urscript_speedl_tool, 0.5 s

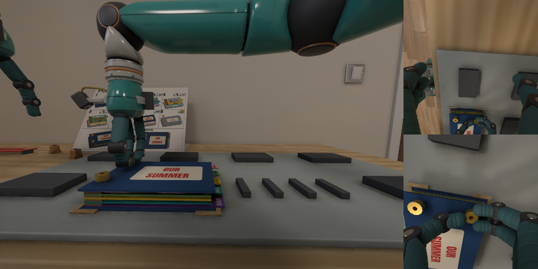R -133 83 261, 1 100 0, -20 0 98, 8, tips 0 -14 129, 12 11 130, -12 10 129. L -354 -23 235, 0 100 -1, 1 1 100, 124, tips 0 71 146, 12 -70 147, -12 -70 146. Base. Head 1 6. Camera 121, 0 10 99, 100 0 0

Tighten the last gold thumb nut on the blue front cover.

speedl(in_tool([0.004, -0.003, -0.001, 0.01, 0.01, 2.07]), a=5) # right
rq_move(255) # right
set_thumb([0.000, 0.002, 0.000]) # right
set_index([0.000, 0.002, 0.001]) # right
set_middle([0.000, 0.000, 0.000]) # right
speedl(in_tool([0.000, 0.000, 0.000, 0.00, 0.00, 0.00]), a=5) # left
rq_move(5) # left
set_thumb([0.000, 0.000, 0.000]) # left
set_index([0.000, 0.000, 0.000]) # left
set_middle([0.000, 0.000, 0.000]) # left
set_base([0.000, 0.000, 0.000])
set_head([0.00, 0.00])
